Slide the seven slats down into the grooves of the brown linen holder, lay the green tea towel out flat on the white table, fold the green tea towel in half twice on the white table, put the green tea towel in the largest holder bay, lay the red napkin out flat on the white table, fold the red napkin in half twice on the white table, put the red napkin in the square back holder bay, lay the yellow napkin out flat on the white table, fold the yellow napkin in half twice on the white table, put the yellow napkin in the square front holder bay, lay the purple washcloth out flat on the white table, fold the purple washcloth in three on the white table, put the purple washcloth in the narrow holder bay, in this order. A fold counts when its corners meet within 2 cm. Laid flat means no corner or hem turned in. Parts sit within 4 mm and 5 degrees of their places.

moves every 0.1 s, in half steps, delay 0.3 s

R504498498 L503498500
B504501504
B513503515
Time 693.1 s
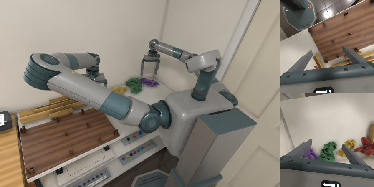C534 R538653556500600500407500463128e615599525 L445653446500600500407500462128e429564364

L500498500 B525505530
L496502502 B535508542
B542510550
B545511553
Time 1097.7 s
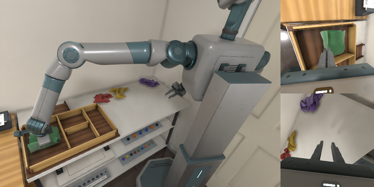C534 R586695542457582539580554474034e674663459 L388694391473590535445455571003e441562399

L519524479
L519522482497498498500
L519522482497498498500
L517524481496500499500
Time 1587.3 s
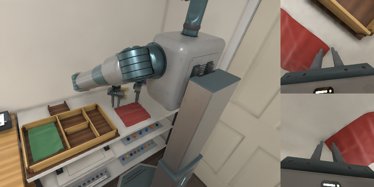C534 R518711531500600500484500401034e598617534 L473711502500600500401500516034e435613432

R501512498 L500514497
hold
hold
hold
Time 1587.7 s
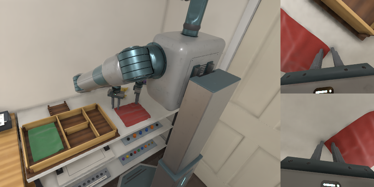C534 R518715531500600500483500401034e598619533 L473715502500600500401500516034e436615432

R500504497500500500503 L500504497499500502503
R500504497501500498503 L500504497499500502503
R500504497501500498495 L500504497500500500495
hold
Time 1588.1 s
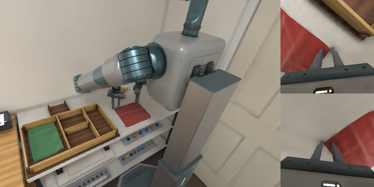C534 R518715531499600500483500401034e598619533 L473715502500600500401500516034e437615432

R501504498500500500495 L500504497500500500495
hold
R501502498 L498504499
hold
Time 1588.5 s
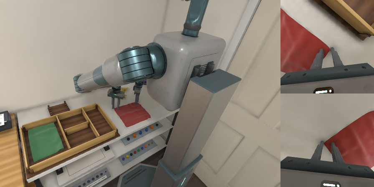C534 R517715531500600500483500401027e597619533 L473715502500600500401500516027e437615432

R501502498500500500495 L498504499500500503496
R500502497
L501504498502500501497
hold
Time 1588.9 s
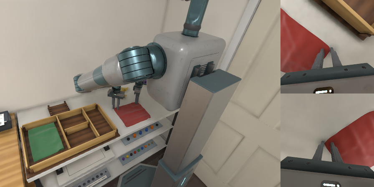C534 R517715531500600500483500401022e597619533 L474715502500600500401500516023e437615432

R500502497501500498495 L500504497500500500497
hold
L498504499
hold
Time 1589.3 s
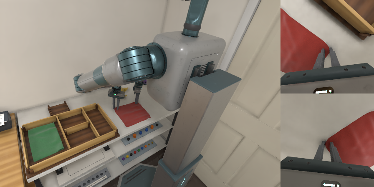C534 R517715531500600499483499401017e597619533 L474715502500600500401500517017e437615432

R500504497500500500496 L498504499500498503495
hold
R501504498500500500497 L498504499
L498504499500500500500
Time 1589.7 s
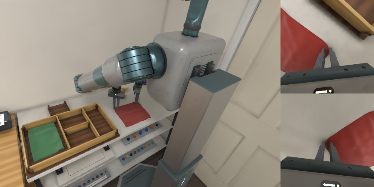C534 R517715530500600500483500401014e597619533 L474715502500600500401500517013e437615432

hold
hold
hold
R501504498503500500497 L500504497500500500496
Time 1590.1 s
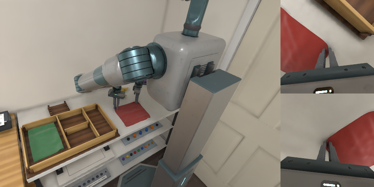C534 R517715530500600499483499401011e597619533 L474715503500600500401500516013e437615433

hold
R501504498
hold
hold
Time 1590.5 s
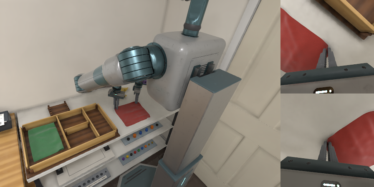C534 R517715530500600500483500401007e597619533 L474715503500600500401500516008e437615433

R501504498500500500497 L498504499500500503497
hold
R501504498500500500505 L498504499499500502504
hold
R501504498500500500495 L500504497500500500495
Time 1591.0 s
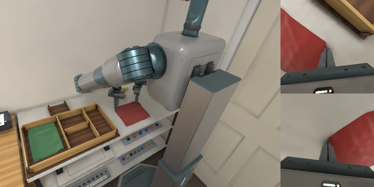C534 R517715530500600500483500401002e597619532 L474715503500600500401500516002e437615433

hold
hold
R501504498
hold
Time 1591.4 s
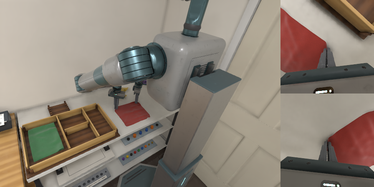C534 R517715530499600500483500401002e597619532 L474715503500600500401500516002e438615433

hold
R501498498 L498498499
R501492498 L498492499
R500486500 L498486499
R500478500 L498478499
R500474500 L498476499
R500474500 L498476499
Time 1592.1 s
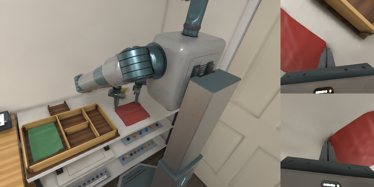C534 R517715530499600500483500401002e597619533 L474715503500600500401500516002e437615433

R500478500 L498478499
R499480502 L497482500
L498488499
hold
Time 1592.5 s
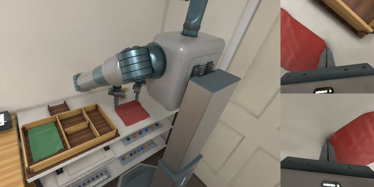C534 R516711531499600500483500401002e598618534 L474711503500600500401500516002e436614433

L500496497
hold
hold
hold
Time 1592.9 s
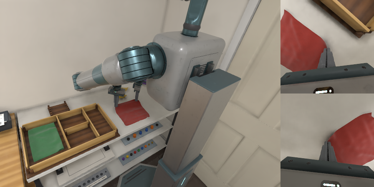C534 R516709531499600500483500401002e598617534 L474709504500600500401500516002e435613433

hold
hold
L498498496
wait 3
R496498502 L497500500e501494508
R491498508501498498500 L493500502500498500500
R486498515 L491498506
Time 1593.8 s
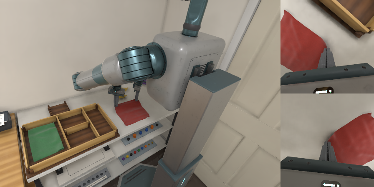C534 R516709531499600500483500401002e598617534 L474709503500600500401500516002e435613433

R484498518 L488498509500496500500
R484498521501498498500 L488498509
R484498521500496500500 L487498510
R483498519 L488498509499498502500
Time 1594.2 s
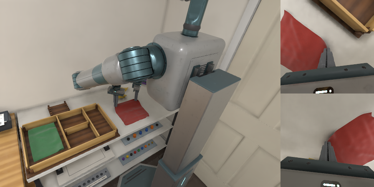C534 R515709533500600500484500401002e596617534 L473709504500600500401500516002e435612433

R483498519501496498500 L488500509
R484498518 L490500510499498502500
R488498516 L491500508500498500500
R493498510
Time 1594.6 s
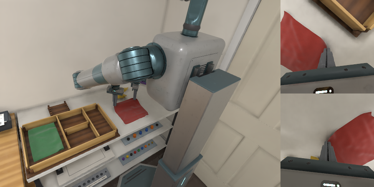C534 R512709536500600500486500401002e593616535 L471709506500600500401500514002e435611434

hold
hold
hold
R502492497502496501500 L502492494502502501500
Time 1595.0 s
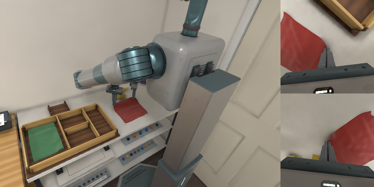C534 R509709539501600500487500401002e590616535 L469710508500600499401500513002e436611435

R506484495502494501500 L506484492502504501500
R510474490500488503500e510482513 L510474487502512501500
R515464484499482502500 L513466483499518502500
R517458478499474502500 L517460478499526502500
R521456473500468500500 L519456472502530501500
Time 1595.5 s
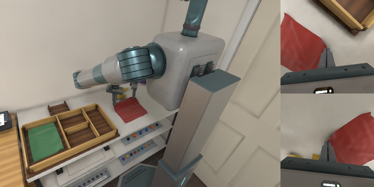C534 R510708539500600501489501401002e591615535 L470708507500600500401499514002e435611435

R523458470503464502500 L521458469504534501500
R524460468504464505500 L522462464507536500500
R527464465504464508500 L525466461507536500500
R528470463504464508500 L526468459509538502500
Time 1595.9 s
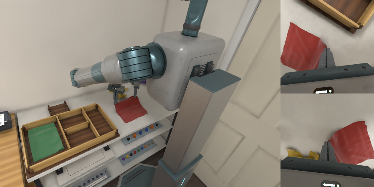C534 R512701535499600500504501400002e595612538 L473702504499600501404499529002e432608434

R529474462506462509500 L526472459510538503500
R529476462507462510500 L526476457512538504500e473484479
R530480460509462512500 L527480455512538504500
R532482459509462512500 L527484455515538504500
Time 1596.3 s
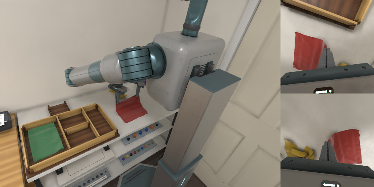C534 R516696530493600502525504403002e602608540 L477696498499600507413496548002e427605430

R532488459510462513500 L528488453514538505500
R533490460510462513500 L526492452515538507500
R534498458512462514500 L528496453515536507500
R534502458513464513500 L528502453517536508500
